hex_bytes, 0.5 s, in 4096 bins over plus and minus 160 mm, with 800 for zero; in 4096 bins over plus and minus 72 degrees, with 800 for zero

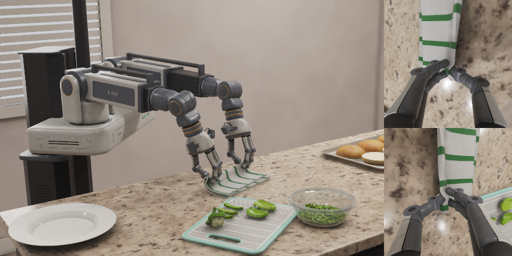R 46 549 1603, 35 94 -4, 77 -31 -56, 0, tips 0 -13 144, 12 3 148, -12 2 145. L 151 551 1743, 15 94 -32, -77 31 56, 0, tips 0 10 145, 12 -6 147, -12 -5 146. Camera 1503, -1 24 97, 100 3 0

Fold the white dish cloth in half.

8017F28078077FC800FFF8006C088F80097F88180094C8737FE80F8077FB7FD800FFF80096B89E80069187E8006B1874
